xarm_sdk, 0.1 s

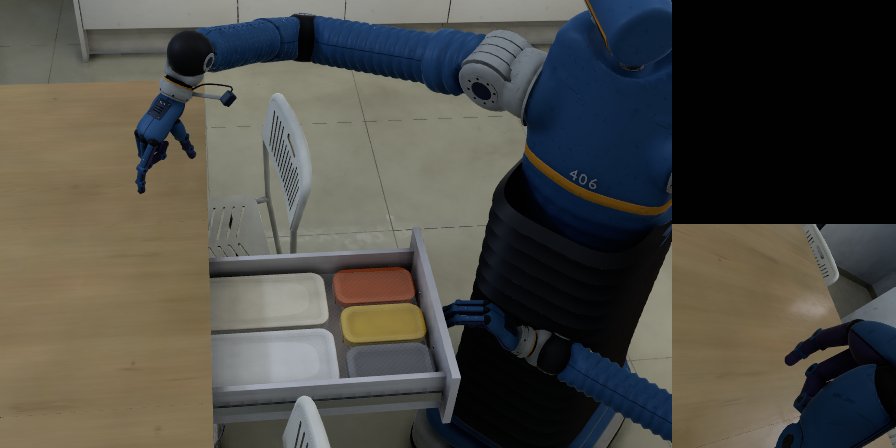R 572 -661 299, 0 0 -100, 100 0 0, 83, tips 15 -26 139, 15 109 142, 7 34 81, -9 31 71. L 343 -126 45, 48 -82 -31, -16 27 -95, 0, tips 15 -37 145, 24 -49 143, 5 -44 141, -10 -44 138. Camera 1455 375 1431, -59 -42 -69, -62 79 5
right.set_servo_cartesian([572.1, -660.7, 299.1, -179.8, -0.1, 90.3])
right.set_gripper_position(605)
right.move_thumb(15.1, -25.8, 139.2)
right.move_index(15.0, 109.3, 142.2)
right.move_middle(6.7, 34.4, 80.6)
right.move_ring(-8.6, 31.3, 70.5)
left.set_servo_cartesian([342.8, -126.2, 45.0, -108.1, -0.2, -149.9])
left.set_gripper_position(0)
left.move_thumb(15.3, -36.7, 144.7)
left.move_index(24.3, -49.5, 142.8)
left.move_middle(5.1, -43.7, 140.7)
left.move_ring(-10.3, -44.5, 138.1)

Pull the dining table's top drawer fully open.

right.set_servo_cartesian([574.8, -625.3, 305.1, -179.8, -0.2, 95.0])
right.set_gripper_position(567)
right.move_thumb(15.1, -22.9, 140.2)
right.move_index(15.0, 105.6, 142.2)
right.move_middle(6.9, 33.9, 81.4)
right.move_ring(-8.5, 31.2, 70.4)
left.set_servo_cartesian([338.9, -122.7, 47.1, -108.0, -0.1, -150.1])
left.set_gripper_position(1)
left.move_thumb(15.3, -36.0, 144.7)
left.move_index(24.5, -50.3, 142.7)
left.move_middle(5.2, -44.6, 140.7)
left.move_ring(-10.1, -45.4, 138.1)
